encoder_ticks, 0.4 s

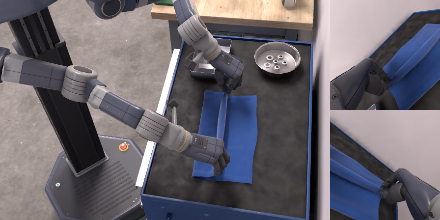R joints -48 72 54 38 -21 -51 -38, 647 224 1022, 19 20 -96, 65 70 28, 0, tips 15 37 125, 21 52 126, 6 52 126, -12 47 122, -27 49 109. L joints 86 73 -86 113 43 -80 59, 449 416 1015, 2 2 -100, -82 -57 -3, 0, tips 15 -32 124, 21 -47 125, 4 -46 125, -12 -47 122, -28 -49 109. Torso joints 629. Camera 1173 -175 2099, -56 28 -78, 54 84 -9
1497,2869,2661,2484,1814,1470,1611,0,15,37,125,21,52,126,6,52,126,-12,47,122,-27,49,109,3028,2882,1074,3329,2535,1139,2723,0,15,-32,124,21,-47,125,4,-46,125,-12,-47,122,-28,-49,109,629

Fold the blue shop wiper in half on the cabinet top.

1551,2889,2652,2335,1811,1588,1626,0,20,76,104,19,29,115,5,40,119,-12,48,122,-27,50,109,3012,2863,1063,3248,2532,1188,2682,0,19,-70,106,19,-27,114,5,-37,120,-12,-47,122,-28,-49,109,629
